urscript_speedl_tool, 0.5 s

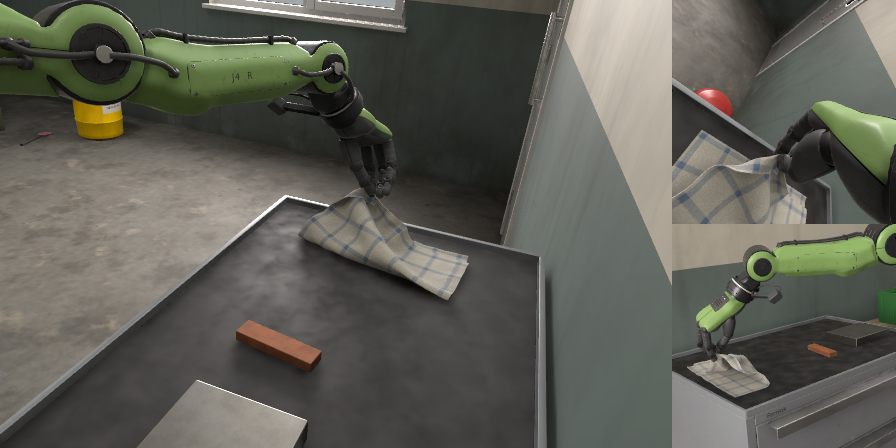R 81 312 737, 27 93 -24, 54 5 84, 0, tips 15 50 121, 23 59 127, 3 53 125, -12 48 122. Camera 391, 4 46 89, 100 -8 0

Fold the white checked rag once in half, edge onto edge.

speedl(in_tool([-0.004, 0.003, -0.003, -0.01, -0.04, -0.05]), a=5)
rq_move(255)
set_thumb([0.000, 0.000, 0.000])
set_index([0.000, 0.000, 0.000])
set_middle([0.000, 0.000, 0.000])
set_ring([0.000, 0.000, 0.000])
